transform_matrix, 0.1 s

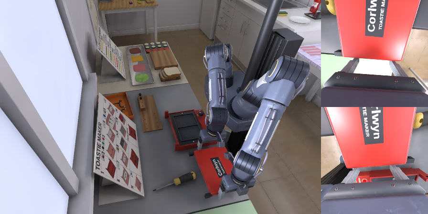R 318 318 873, 0 -3 -100, 100 1 0, 90. L 315 557 880, 0 3 -100, -100 -1 0, 90. Base. Camera 662 840 1691, -14 -71 -69, -98 20 -1
right matrix: -0.008 1.000 0.004 0.318 0.999 0.008 -0.033 0.318 -0.033 0.003 -0.999 0.873; gripper: 0.090
left matrix: 0.008 -1.000 0.003 0.315 -0.999 -0.008 0.035 0.557 -0.035 -0.003 -0.999 0.880; gripper: 0.090
base: 0.000 0.000 0.000

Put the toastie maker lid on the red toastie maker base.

right matrix: -0.001 1.000 0.002 0.316 1.000 0.001 0.002 0.329 0.002 0.002 -1.000 0.879
left matrix: 0.003 -1.000 0.001 0.315 -1.000 -0.003 0.001 0.544 -0.001 -0.001 -1.000 0.879
